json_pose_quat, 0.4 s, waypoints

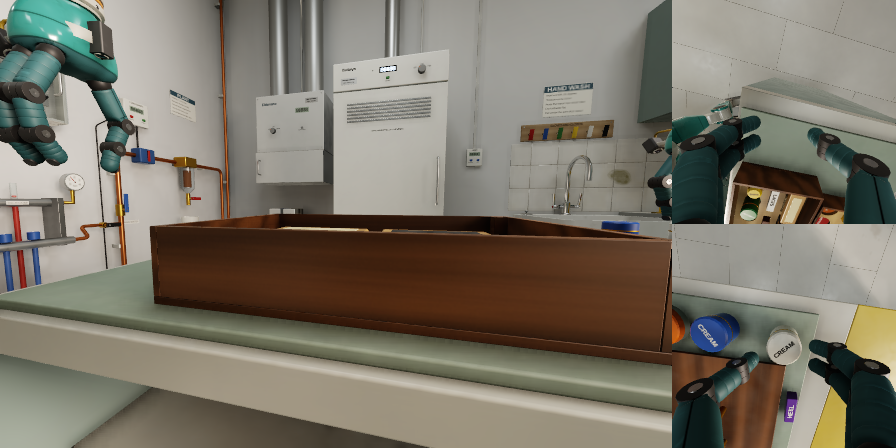R 509 -638 931, 0 0 -100, -19 -98 0, 55, tips 0 -37 145, 12 35 146, -12 35 147. L 508 226 996, 0 0 -100, 98 -19 0, 51, tips 0 35 146, 12 -33 147, -12 -33 147. Base. Camera 183 -13 945, 99 -14 -9, -14 -99 0
{"right": {"position": [0.509, -0.638, 0.931], "rotation": [0.000, -0.995, 0.095, -0.001], "gripper": 0.055, "thumb": [0.000, -0.037, 0.145], "index": [0.012, 0.035, 0.146], "middle": [-0.012, 0.035, 0.147]}, "left": {"position": [0.508, 0.226, 0.996], "rotation": [0.002, 0.770, 0.638, 0.000], "gripper": 0.051, "thumb": [0.000, 0.035, 0.146], "index": [0.012, -0.033, 0.147], "middle": [-0.012, -0.033, 0.147]}, "base": [0.000, 0.000, 0.000]}

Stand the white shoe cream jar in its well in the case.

{"right": {"position": [0.510, -0.639, 0.920], "thumb": [0.000, -0.037, 0.146], "index": [0.012, 0.035, 0.147]}, "left": {"position": [0.508, 0.225, 0.997], "rotation": [0.003, 0.775, 0.633, 0.003], "gripper": 0.052, "index": [0.012, -0.034, 0.147], "middle": [-0.012, -0.034, 0.147]}}
